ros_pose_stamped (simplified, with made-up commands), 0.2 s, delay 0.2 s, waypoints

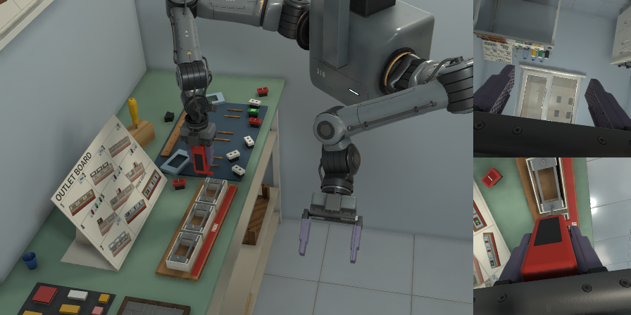R 420 -234 218, 1 0 -100, -61 79 -1, 46. L 511 431 420, 66 56 -50, -64 77 0, 94. Base. Camera 1136 1103 1403, -42 -66 -62, -81 58 -7
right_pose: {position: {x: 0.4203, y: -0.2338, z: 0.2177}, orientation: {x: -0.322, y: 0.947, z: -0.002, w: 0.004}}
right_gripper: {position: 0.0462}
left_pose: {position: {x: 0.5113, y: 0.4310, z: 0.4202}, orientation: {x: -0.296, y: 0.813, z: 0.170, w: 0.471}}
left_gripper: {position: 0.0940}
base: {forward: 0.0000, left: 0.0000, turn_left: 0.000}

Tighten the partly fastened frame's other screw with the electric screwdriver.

right_pose: {position: {x: 0.4199, y: -0.2333, z: 0.2095}, orientation: {x: -0.322, y: 0.947, z: -0.002, w: 0.004}}
right_gripper: {position: 0.0369}
left_pose: {position: {x: 0.5121, y: 0.4305, z: 0.4206}, orientation: {x: -0.296, y: 0.815, z: 0.170, w: 0.468}}
base: {forward: 0.0002, left: -0.0006, turn_left: 0.000}
